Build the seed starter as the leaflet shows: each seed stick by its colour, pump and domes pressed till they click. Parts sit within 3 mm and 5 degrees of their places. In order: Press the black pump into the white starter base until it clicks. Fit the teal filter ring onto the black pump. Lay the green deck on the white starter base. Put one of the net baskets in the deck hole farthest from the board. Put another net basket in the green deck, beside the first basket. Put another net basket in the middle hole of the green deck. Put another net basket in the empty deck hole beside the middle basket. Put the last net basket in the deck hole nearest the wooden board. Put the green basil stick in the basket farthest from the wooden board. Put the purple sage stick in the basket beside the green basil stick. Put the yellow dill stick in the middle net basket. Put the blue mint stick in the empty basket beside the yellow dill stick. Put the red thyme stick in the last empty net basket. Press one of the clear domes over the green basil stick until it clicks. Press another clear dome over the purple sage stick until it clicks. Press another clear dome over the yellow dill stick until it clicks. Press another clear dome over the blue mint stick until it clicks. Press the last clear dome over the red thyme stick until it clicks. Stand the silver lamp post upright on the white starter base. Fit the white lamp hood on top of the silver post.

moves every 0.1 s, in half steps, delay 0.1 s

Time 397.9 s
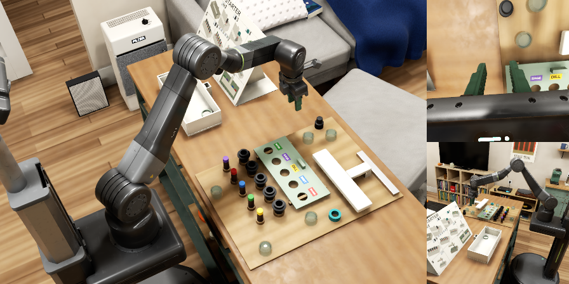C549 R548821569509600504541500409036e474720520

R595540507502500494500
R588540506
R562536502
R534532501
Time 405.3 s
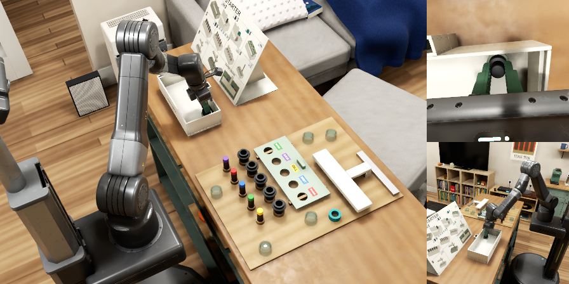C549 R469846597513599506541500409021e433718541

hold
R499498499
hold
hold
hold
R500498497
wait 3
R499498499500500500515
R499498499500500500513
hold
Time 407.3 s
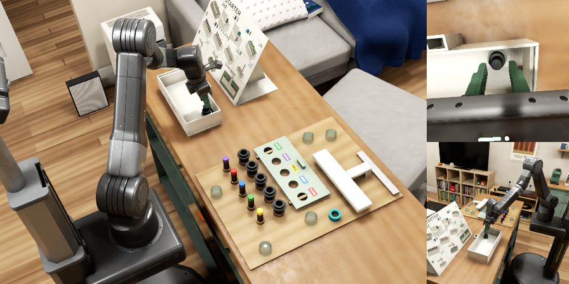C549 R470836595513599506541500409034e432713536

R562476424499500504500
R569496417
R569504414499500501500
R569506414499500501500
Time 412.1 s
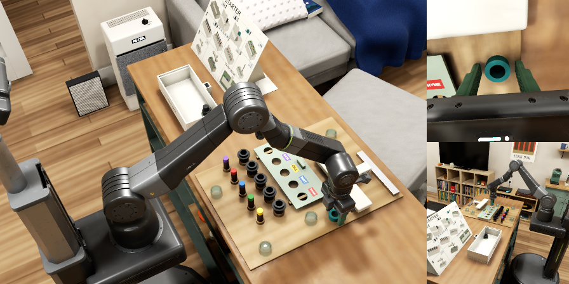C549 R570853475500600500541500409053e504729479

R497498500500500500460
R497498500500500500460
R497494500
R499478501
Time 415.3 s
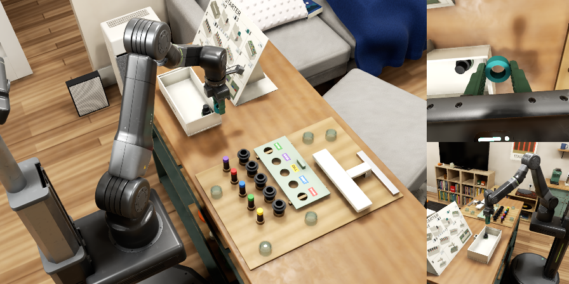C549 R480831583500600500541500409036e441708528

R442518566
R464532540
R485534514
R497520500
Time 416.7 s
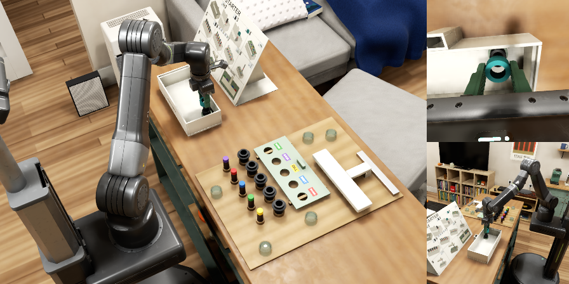C549 R468838597500600500541500409036e436715538

hold
R499504499
R499512499
R500516497
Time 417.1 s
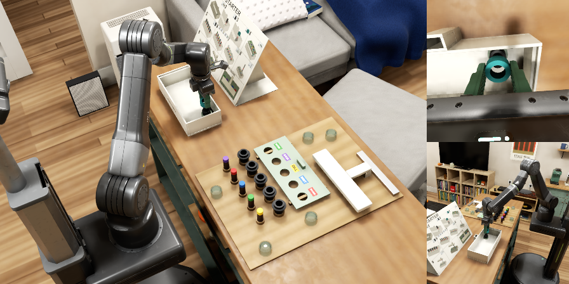C549 R468839597500600500541500409036e436715538

R500516497
R500518497
R500522497
R500522497
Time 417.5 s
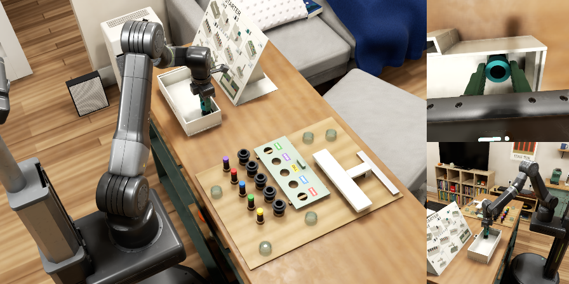C549 R469843597500600500541500409036e437718540

R499516499
R499508499
hold
hold
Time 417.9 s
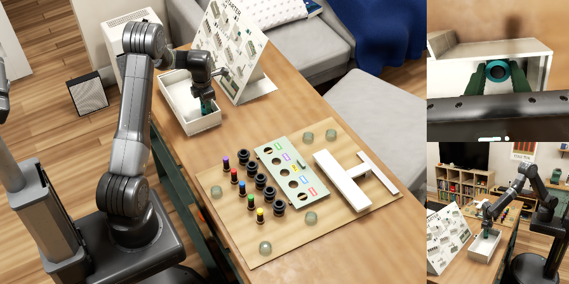C549 R469846597500600500541500409036e437720542

R500500497500500500514
R500500497500500500511
hold
hold
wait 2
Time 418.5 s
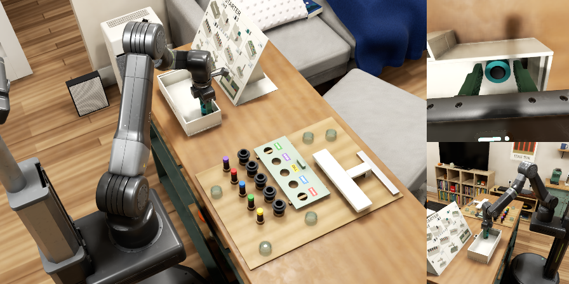C549 R469847597500600500541500409047e437720542

R500474497
R499434499
R512418487500508500500
R533432465500520500500
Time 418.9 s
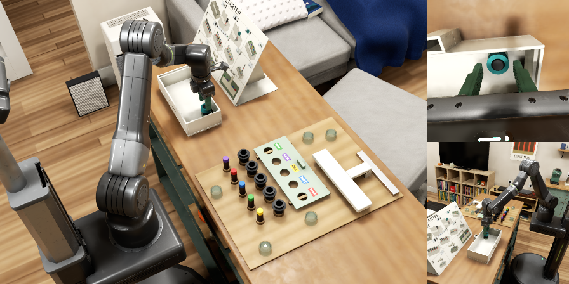C549 R469838597500600500541500409047e436716539

R552460450500530500479
R560482444500534500500
R563496441500536500500
R564500440500536500500
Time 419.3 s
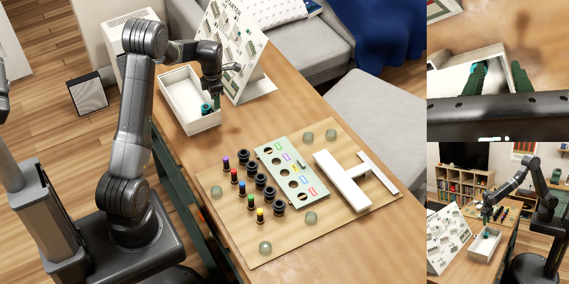C549 R481830586500600500519500402030e441709530

R566502441499536499500
R564502440499536499500
R564502440500536500500
R564502440500536500500
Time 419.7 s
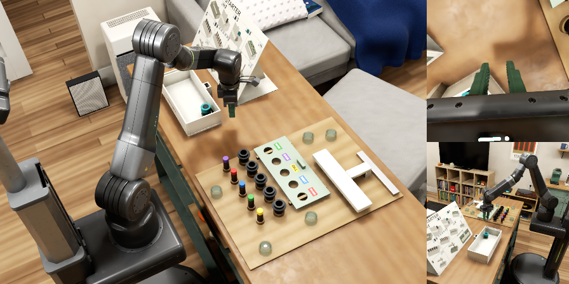C549 R495831573500600500491500400026e449708525

R564504440499536499500
R564502440500536497500
R563502438501536499500
R563502438500536500500
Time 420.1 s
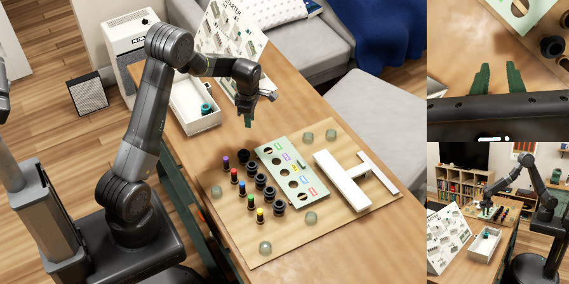C549 R510832560500600500463500407026e457708519

R564502440500536500500
R566502441500536500500
R564502440499536499500
R564502440499536499500
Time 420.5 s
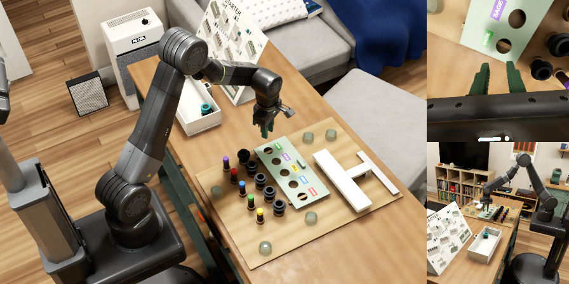C549 R524833547499600500439500421026e466709514

R563502441500536500500
R563504441500536500500
R563504441499536499500
R565506442500536497500
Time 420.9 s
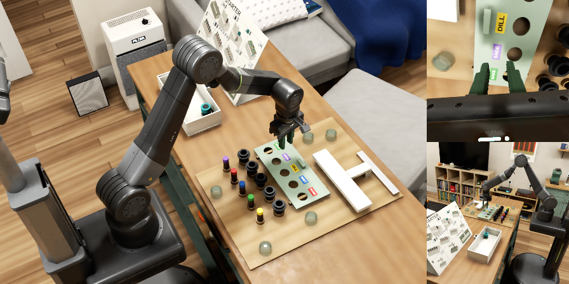C549 R537834536499600500422499438026e475712508

R551514452501530499500
R534520468500520500500
R516516482499510499500
R505506494
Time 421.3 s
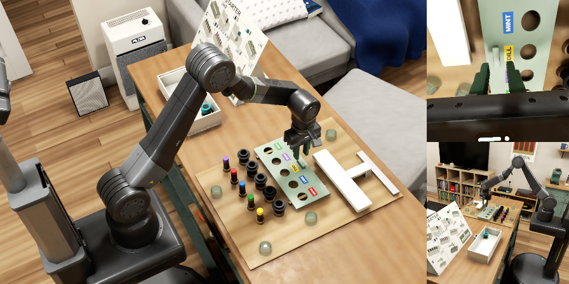C549 R549837525499600500409499458026e483716504

R500500497
R499498499500500500500
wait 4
R497500500
hold
hold
hold
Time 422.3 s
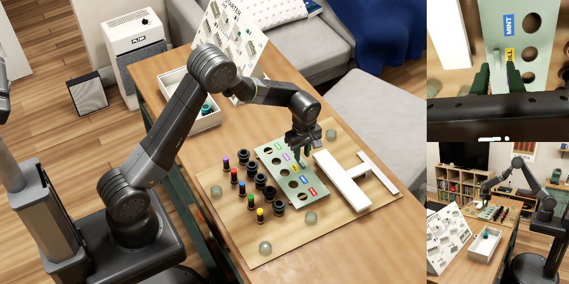C549 R549838525500600500409500458026e484717504

R499516501
R499536501
R499544501
R497540500
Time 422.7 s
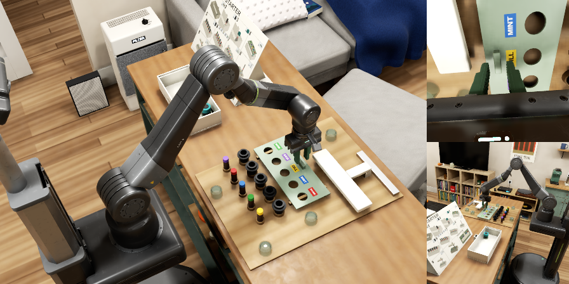C549 R549843525500600500409500458026e485719505

R497530500
R499518499
hold
hold
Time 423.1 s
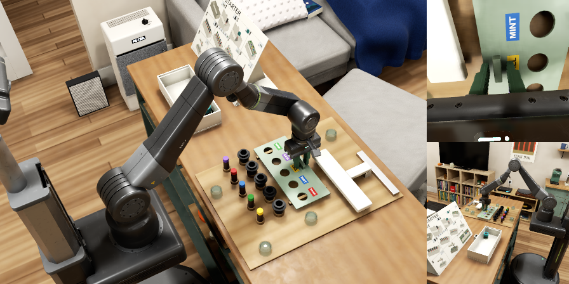C549 R549849525500600500409500458026e488723507

R499498499500500500474
hold
hold
hold
hold
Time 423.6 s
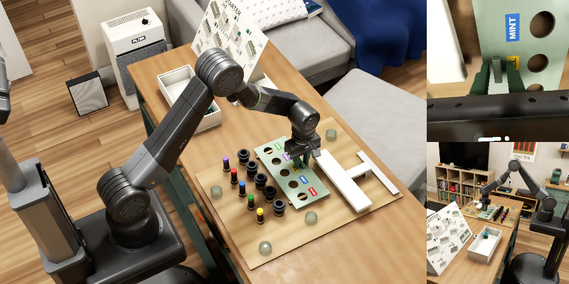C549 R549849525500600500409500458016e488723507

hold
R499496499
R499480499
R495460503
R476446524501500499500
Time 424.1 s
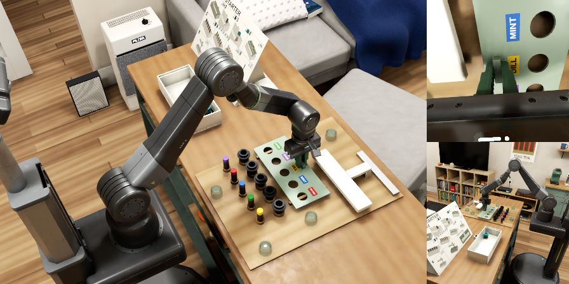C549 R549848525500600500409500458012e487722507

R453442547
R436454563
R429472571500500500500
R426482574
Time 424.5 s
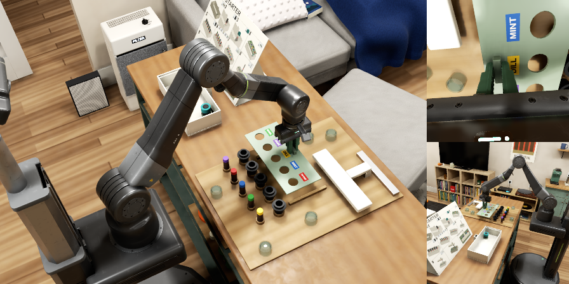C549 R540837534501600500409501458012e478714508

R427484577500500500500
R425484575
R425484575501500499500
R426484574
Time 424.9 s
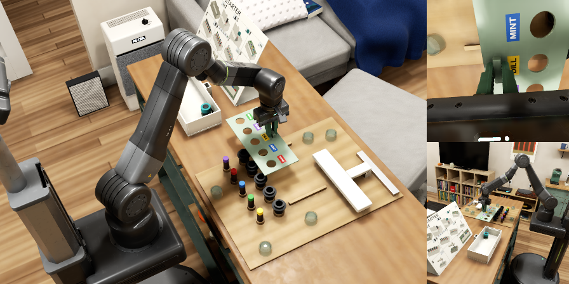C549 R524834551501600500409501458012e467711516

R425484572
R426484574500500500500
R426484574500500497500
R425484575
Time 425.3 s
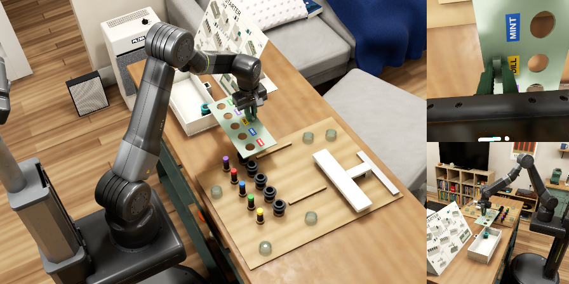C549 R508831568503600500409502458012e456709522

R426484574
R426484574
R425484572501500499500
R425484572
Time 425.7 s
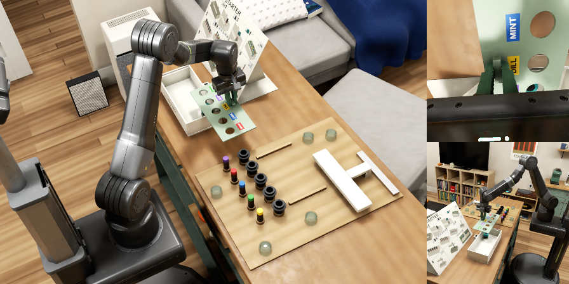C549 R492828586504600500409503459012e446710529

R426484574
R426484574
R425486572500500500500
R428498569501500499500
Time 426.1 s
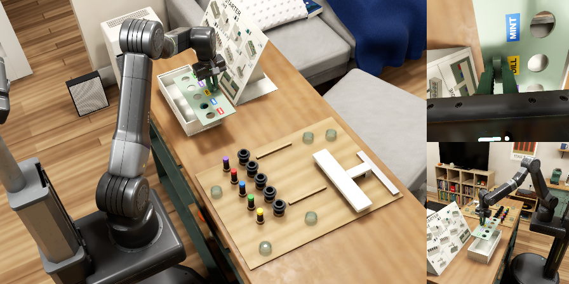C549 R477825600505600500409504459012e436713535

R434512565501500499500
R458528541
R484534515
R497520500
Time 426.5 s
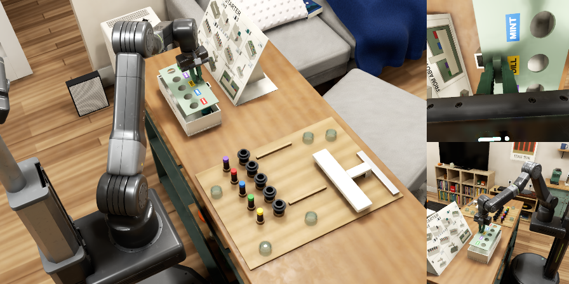C549 R462828616506600499409506459012e429720543

hold
hold
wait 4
R501498496
hold
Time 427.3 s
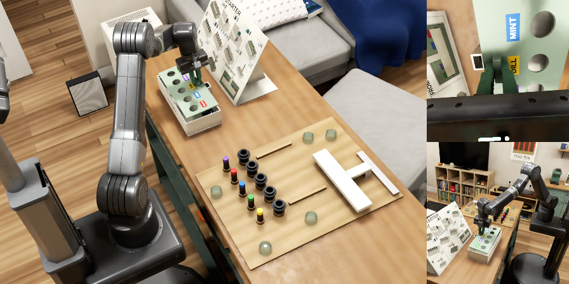C549 R462831616506600500409505459012e429721544

R500496497
hold
hold
R500504497
R500512497
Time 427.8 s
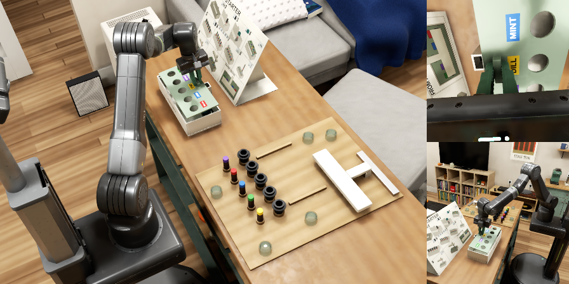C549 R462831616506600500409505459012e430721544

R500516497
R500514497
R496508499
R492500500
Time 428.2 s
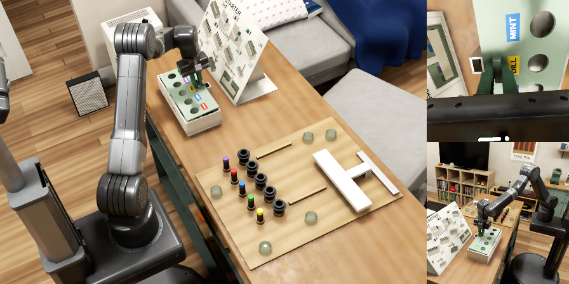C549 R462834616506600500409505459012e430723546

R493500499501500501500
R496504496504500504500
R498508496503500505500
R500508497499500507500
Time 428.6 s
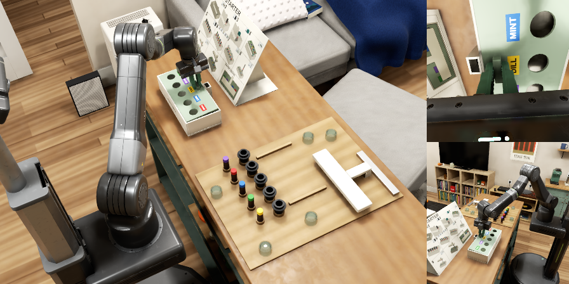C549 R461835617505600502409505459012e430723546

R500506497496500507500
R500504497
R500500497500500503500
hold
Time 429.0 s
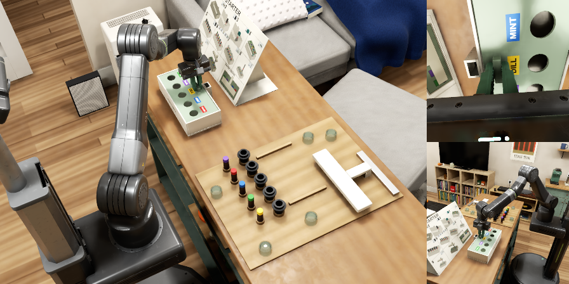C549 R461837616500600500409500459012e431724547

hold
R499498499500500500514
R499498499500500500513
hold
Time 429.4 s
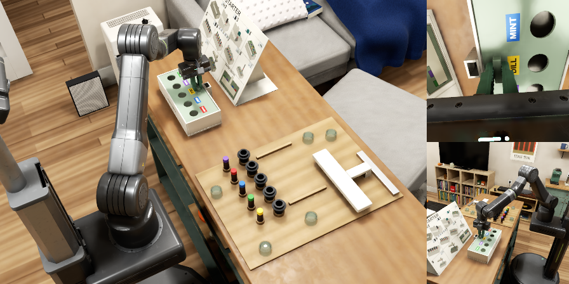C549 R461837617500600500409500459012e431725547

hold
R500494497
R500476497
R502456491500498500500
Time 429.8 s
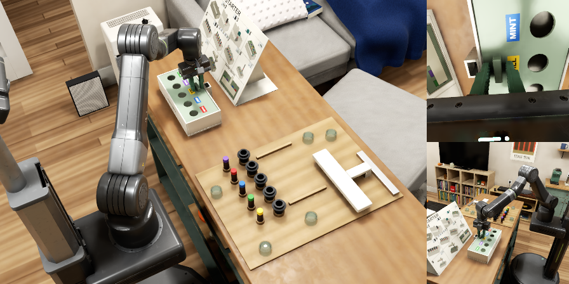C549 R461837617500600499409500459025e432725547

R514448467500492500500
R526454440500486500520
R538474421500482500500
R542494411500478500500
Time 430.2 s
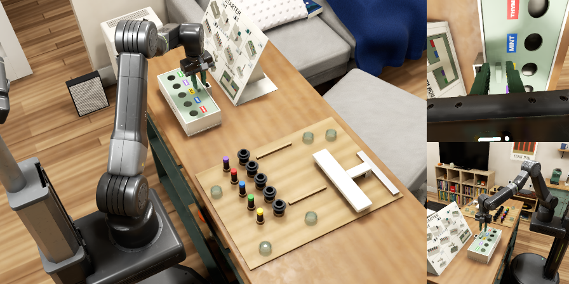C549 R464828610500600500411500454025e433717540

R543502407500476500500
R543504407500476500500
R543506407500478500500
R544506408500478500500
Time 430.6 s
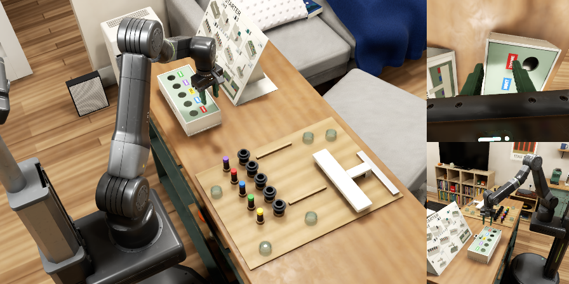C549 R475828588500600500422500437045e438708530

R544504408500478500500
R543504407499478499500
R543506407499478499500
R541506408500478500500
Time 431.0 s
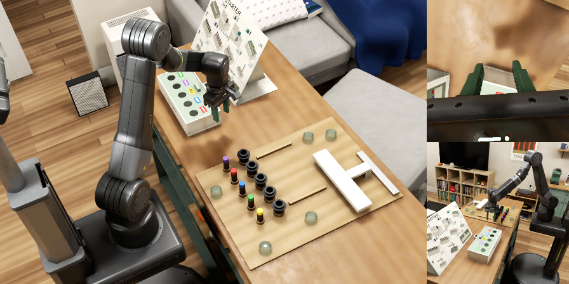C549 R485829568500600500434500425045e443703521

R541506408500478500500
R543506407499478499500
R543508410499478499500
R539512417500480500500
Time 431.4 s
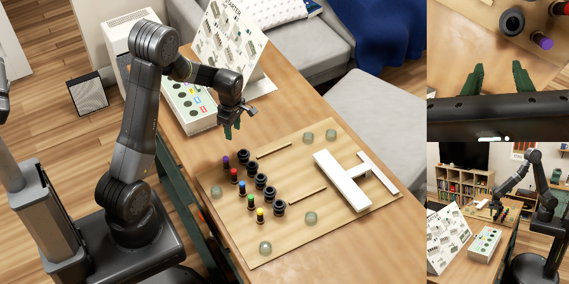C549 R495831548500600500448500415045e449700513

R526518440500486500500
R514520467499492499500
R505514486499496499500
hold
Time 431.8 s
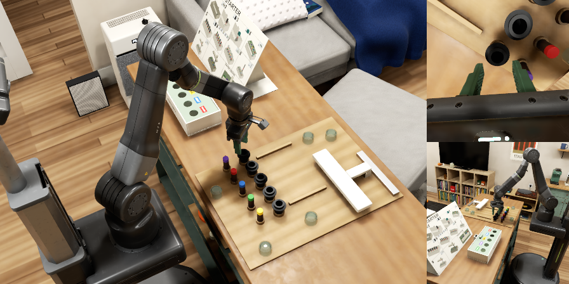C549 R500835537500600500456500410045e455700509

hold
hold
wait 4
R504508498
R508518497
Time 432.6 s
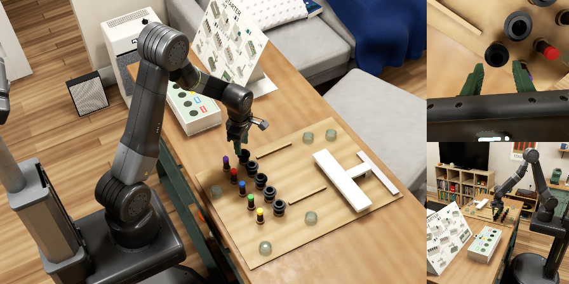C549 R500836537500600500456500410045e455701509

R507524495
R503526497
R500522497
R497516497
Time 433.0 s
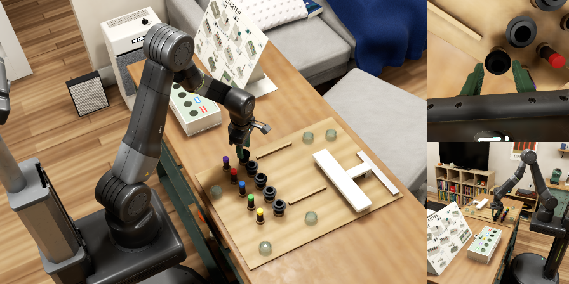C549 R501841536500600500457500410045e458704512

hold
R499500499
hold
R500498497500500500460
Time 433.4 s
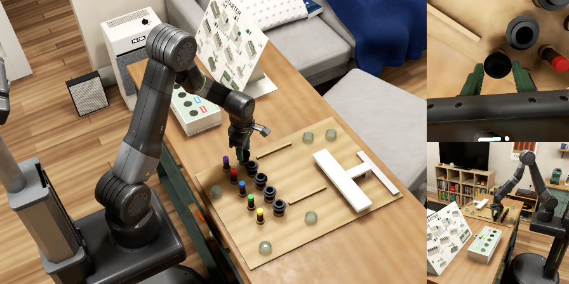C549 R501843536500600500457500410045e459705513

R500498497500500500460
R499498499500500500460
hold
R499498499501500499460
hold
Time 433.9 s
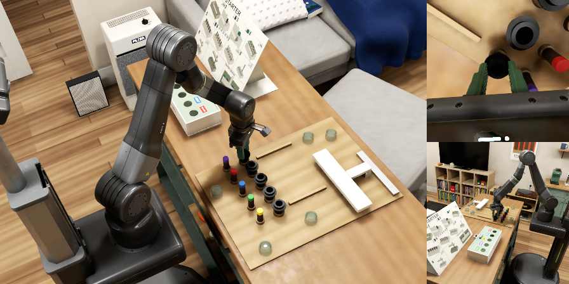C549 R501843536500600500456500410031e459705513

R499484499
R499458499
R489442512
R474440536
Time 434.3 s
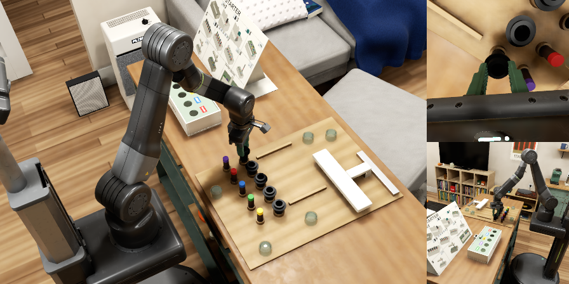C549 R501837537500600500456500410031e457702510

R458450559
R448466574
R444480581
R444486584
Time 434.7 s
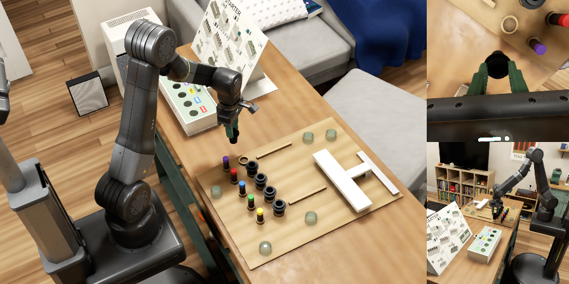C549 R491828551501600500456500410031e448698510

R444486581
R442486580
R444486581
R444488581
